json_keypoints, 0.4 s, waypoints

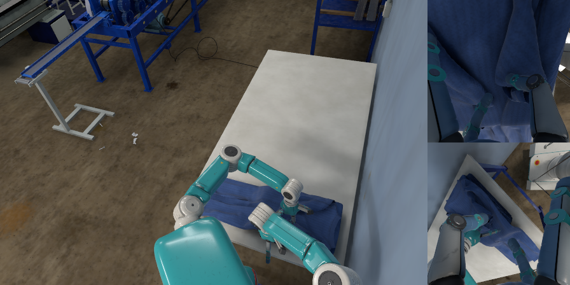R 298 77 317, 28 4 -96, -64 75 -16, 45, tips 0 -29 123, 93 0 111, 0 29 123, -96 0 109. L 460 218 106, 0 -1 -100, -20 -98 1, 32, tips 0 23 123, 96 0 108, 0 -22 123, -97 0 108. Base. Camera -13 -364 1425, 20 65 -74, 91 -40 -11
{"right": {"points": [264.4, 73.1, 432.2, 319.2, 53.1, 322.4, 277.3, 101.9, 311.9], "thumb": [0.0, -29.4, 122.7], "index": [93.1, 0.0, 111.3], "middle": [0.0, 29.2, 123.0], "ring": [-96.1, 0.0, 108.6]}, "left": {"points": [459.7, 219.1, 225.5, 455.0, 192.9, 105.7, 465.3, 243.6, 105.4], "thumb": [0.0, 22.8, 123.4], "index": [96.1, 0.0, 108.5], "middle": [0.0, -22.3, 123.1], "ring": [-96.6, 0.0, 108.1]}, "base": [0.0, 0.0, 0.000]}

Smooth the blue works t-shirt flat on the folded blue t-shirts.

{"right": {"points": [264.5, 73.0, 432.2, 319.3, 53.0, 322.4, 277.3, 101.8, 311.9], "thumb": [0.0, -29.5, 122.7], "index": [96.0, 0.0, 108.5], "middle": [0.0, 29.8, 122.5], "ring": [-95.6, 0.0, 109.0]}, "left": {"points": [458.8, 219.1, 202.1, 454.0, 193.2, 82.3, 464.3, 243.4, 82.0], "thumb": [0.0, 22.6, 123.8], "index": [95.9, 0.0, 107.7], "middle": [0.0, -22.2, 123.3], "ring": [-96.5, 0.0, 108.2]}}
